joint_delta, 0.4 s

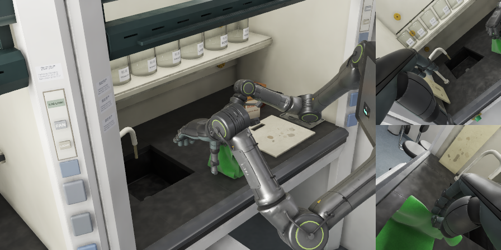R joints 18 35 105 61 -79 -28, 613 -332 148, 9 9 -99, 68 72 12, 1, tips 18 49 145, 25 66 148, 5 69 148, -15 66 145, -33 68 130. L joints 50 32 104 68 -96 -11, 686 204 426, 15 -20 -97, -55 80 -25, 114, tips 18 13 147, 25 -124 148, 5 -125 149, -15 -125 145, -33 -123 122. Torso joints 879. Camera 621 1296 1117, 8 -88 -47, -100 -7 -5

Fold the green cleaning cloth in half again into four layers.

R413573509597607447499t500502499i500498499m500500500r500500500l500500500 L500499499499500499500i500500500
